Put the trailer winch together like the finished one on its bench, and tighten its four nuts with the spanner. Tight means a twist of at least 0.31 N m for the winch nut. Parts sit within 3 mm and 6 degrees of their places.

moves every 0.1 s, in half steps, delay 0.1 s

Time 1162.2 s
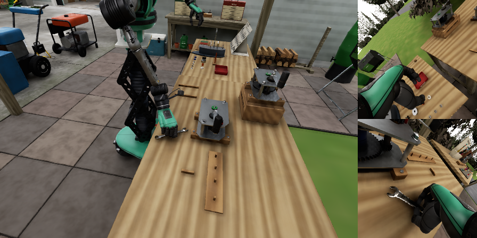C538 R493651403500600500543500410002t517534606i518557608m507544567r490541559l479540553e444528426 L531571619500600500408500540036t515478624i524428625m507427625r490460566l479461560e449468652

R500478502t501505498i501495498m500500499r500501499
R500478500t501506497i501495498m500500498r500501498l500501499
R500480500
R500480500
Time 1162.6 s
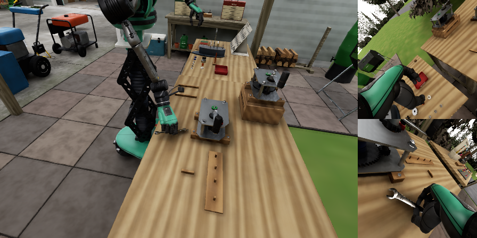C538 R493647403500600500543500410001t518533607i519555607m507544565r490542558l478541553e444523426 L531571619500600500408500540036t515478624i524428625m507427625r490460566l479461560e449468652

R500480500t500507496m500501499r499501498l500500498
R500482500
R500484500
hold
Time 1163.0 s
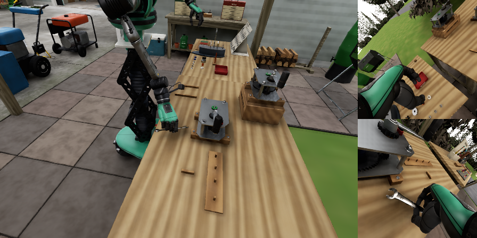C538 R493643403500600500543500410001t518534607i519555607m507545563r490543556l478541551e443520427 L531571619500600500408500540036t515478624i524428625m507427625r490460566l479461560e449468652

R500496500
hold
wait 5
R498496500502502500500
R498492500
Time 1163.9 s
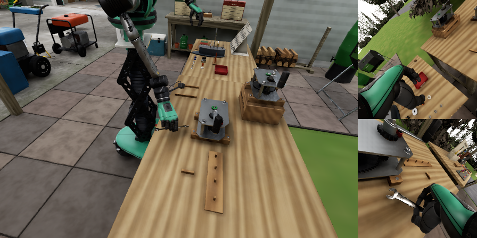C538 R493642403500600500543500410001t518534607i519555607m507545563r489543556l478541551e443519427 L531571619500600500408500540036t515478624i524428625m507427625r490460566l479461560e449468652

R500486500502504500500t501507496i500497499m500500499
R500482502504504499500
R498476502506508499500
R498470502508508499500
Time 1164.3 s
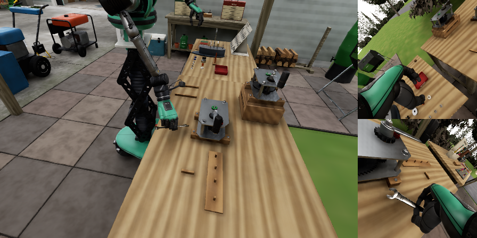C538 R493640403500600502541502409001t518534607i519555607m507545563r489543556l478541551e443517427 L531571619500600500408500540036t515478624i524428625m507427625r490460566l479461560e449468652

R500466502510510500500
R498466500510510500500
R500468498510512500500
R502470498510514500500
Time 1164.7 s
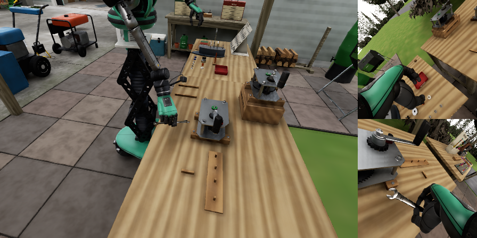C538 R493633403501600508535507407001t518534607i519555607m507545562r489543556l478541551e442510428 L531571619500600500408500540036t515478624i524428625m507427625r490460566l479461560e449468652

R502474498513514498500
R503476496514516499500
R505478497514516499500
R505476497514516499500
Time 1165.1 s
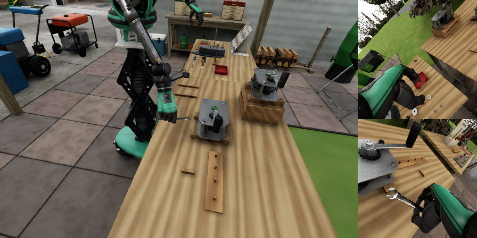C538 R493628403503598518523516404001t518534607i519555607m507545562r489543556l478541551e442504430 L531571619500600500408500540036t515478624i524428625m507427625r490460566l479461560e449467652

R505478497514516499500
R505478497514516499500
R505480497513518498500
R507482497510518500500
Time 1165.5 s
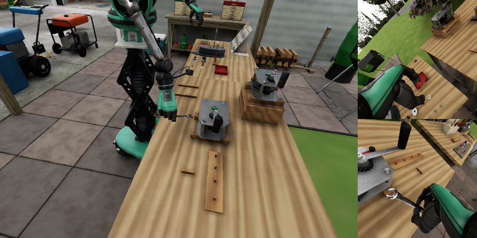C538 R495623403507596527513526404001t518534607i519555607m507545562r489543556l478541551e444500432 L531571619500600500408500540036t515478624i524428625m507427625r490460566l479461560e449467652

R507486495508518499500
R509490496506520499500
R511494494504520499500
R511498494502522500500
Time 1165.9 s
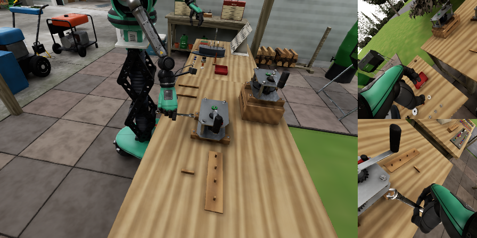C538 R496621402511595530501531405001t518534607i519555607m507545562r489543556l478541551e444499432 L531571619500600500408500540036t515478624i524428625m507427625r490460566l479461560e449467652

R513498494500522500500
R513498494500522500500
R515500495500518500500
R515504497500516500500t501508495i500497500
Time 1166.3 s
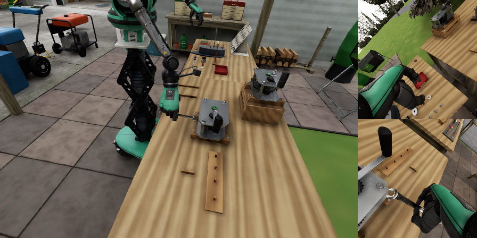C538 R499620401516594529487531406001t518534607i519555607m507545562r489543556l478541551e445501431 L531571619500600500408500540036t515478624i524428625m507427625r490460566l479461560e449468652

R513506498500510500500
R513508498500506500500
R508508499
R506506499
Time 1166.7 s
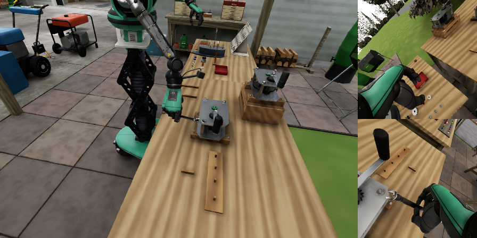C538 R502622401518594528479532407002t517534607i518557609m507545562r489543556l478541551e445505430 L531571619500600500408500540036t515478624i524428625m507427625r490460566l479461560e449468652

Rt501506496i501494497
hold
hold
R500496500
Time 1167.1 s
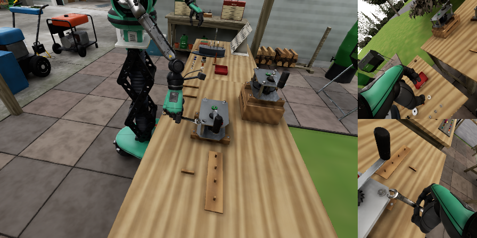C538 R503623400518594528479532408002t518534606i518557610m507545562r489543556l478541551e446506429 L531571619500600500408500540036t515478624i524428625m507427625r490460566l479461560e449468652

hold
R500494500498500500500
R500494502496500499500
R500494502490500500500
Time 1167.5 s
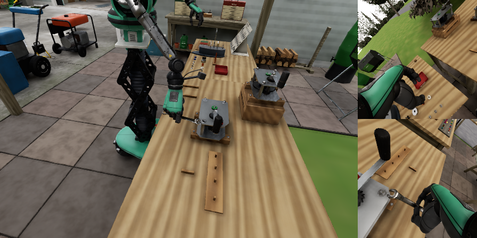C538 R503622400519594527479531407002t518534606i518557610m507545562r489543556l478541551e446505430 L531571619500600500408500540036t515478624i524428625m507427625r490460566l479461560e449468652

R501496504486500501500
R501496504484498501500
R502496502482498501500t500506497i501493495
R502498502482498501500
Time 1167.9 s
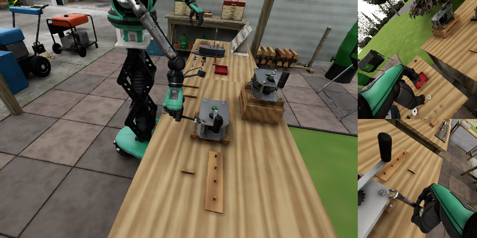C538 R503621401518597518479521405002t518534606i518557610m507545562r489543556l478541551e446505430 L531571619500600500408500540036t515478624i524428625m507427625r490460566l479461560e449467652

R503500505480498500500
R503500505482498501500e509508498
R501500504482500501500
R502498502484500501500
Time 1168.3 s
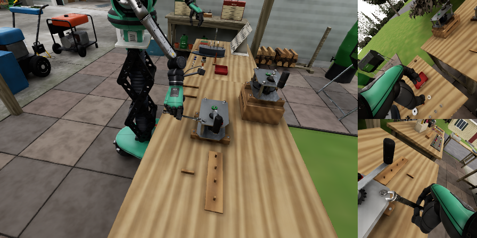C538 R503621401517598505480508402002t517534607i519556608m507545562r489543556l478541551e447506429 L531571619500600500408500540036t515478624i524428625m507427625r490460566l479461560e450467652

R502500502488500500500t501506497i501495498
R502500502492500501500
R500500502
hold
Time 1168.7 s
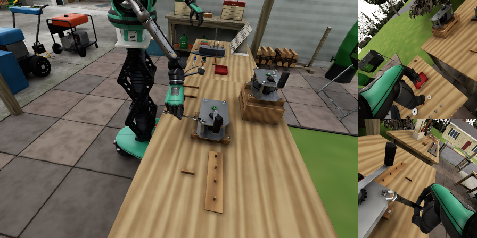C538 R504621401517599497480500402002t517534607i519556608m507545562r489543556l478541551e448508429 L531571619500600500408500540036t515478624i524428625m507427625r490460566l479461560e450467652

R500498500498500500500
hold
hold
R498498500502500500500
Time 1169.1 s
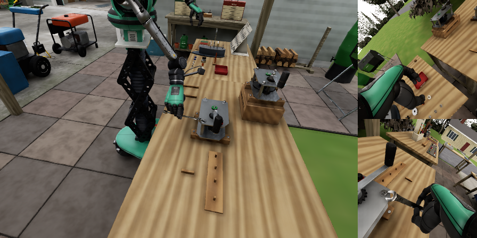C538 R504621401517599496480499402002t517534607i519556608m507545562r489543556l478541551e448508429 L531571619500600500408500540036t515478624i524428625m507427625r490460566l479461560e450467652

R498498500504502499500
R500498500506504499500
R500496500507506497500
R500496500511508496500
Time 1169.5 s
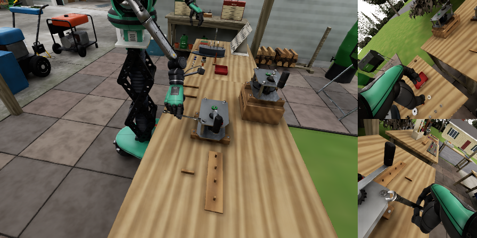C538 R503621401517599498479502402001t517534607i519556608m507545562r489543556l478541551e447508429 L531571619500600500408500540036t515478624i524428625m507427625r490460566l479461560e450467652

R500496500513508496500
R502496498515508497500
R504496499513506496500
R506498499511504498500
